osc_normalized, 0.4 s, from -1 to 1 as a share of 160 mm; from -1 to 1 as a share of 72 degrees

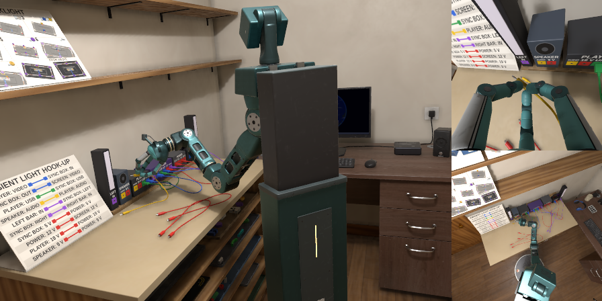R 535 352 982, 23 68 -69, 38 -72 -58, 5, tips 0 -16 150, 7 4 149, -7 4 149. Base. Camera -993 588 1426, 90 -37 -25, -40 -91 -9

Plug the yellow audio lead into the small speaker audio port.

[0.248, -0.340, 0.217, 0.098, 0.002, -0.306, 0.97, 0.000, 0.036, 0.010, 0.000, 0.000, 0.000, 0.000, 0.000, 0.000, 0.000, 0.000, 0.000]
